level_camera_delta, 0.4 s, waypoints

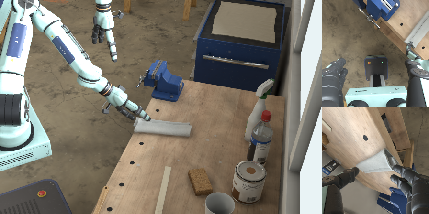R -57 1053 1372, 69 72 6, -51 43 75, 89, tips 0 -56 177, 15 57 178, -15 54 178. L -214 861 1599, 0 100 0, 49 0 -87, 152, tips 0 92 177, 15 -91 178, -15 -91 178. Camera 1131, 2 59 81, 100 -3 0

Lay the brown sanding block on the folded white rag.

R495475495518522511499t500499499i500497500m500500500 L500500500
